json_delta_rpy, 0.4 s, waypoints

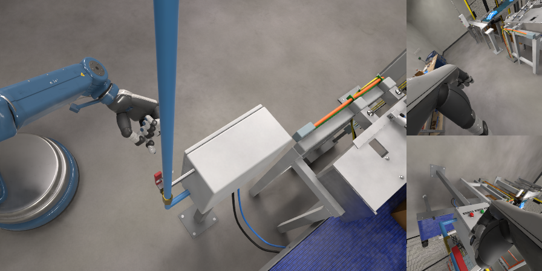R 595 -665 1216, -9 -94 -32, 78 14 -61, 0, tips 30 62 114, 24 68 177, 9 62 106, -14 57 94, -31 55 85. L 670 -86 1413, 0 0 -100, -100 0 0, 136, tips 21 15 175, 30 -149 177, 6 -149 178, -18 -150 173, -40 -147 146. Camera 449 -985 2070, 33 28 -90, 81 -58 11

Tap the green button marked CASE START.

{"right": {"position": {"x": 142.3, "y": -1.0, "z": -89.7}, "rotation": {"roll": 7.0, "pitch": -12.5, "yaw": 5.7}, "thumb": {"thumb_x": 0.0, "thumb_y": 0.1, "thumb_z": -0.1}, "index": {"index_x": 0.1, "index_y": 0.1, "index_z": 0.5}, "middle": {"middle_x": 0.0, "middle_y": 0.0, "middle_z": -0.1}, "ring": {"ring_x": 0.0, "ring_y": 0.0, "ring_z": -0.1}, "little": {"little_x": 0.1, "little_y": 0.0, "little_z": -0.1}}, "left": {"position": {"x": -1.0, "y": 0.0, "z": 0.5}, "rotation": {"roll": -0.1, "pitch": 0.0, "yaw": 0.0}}}
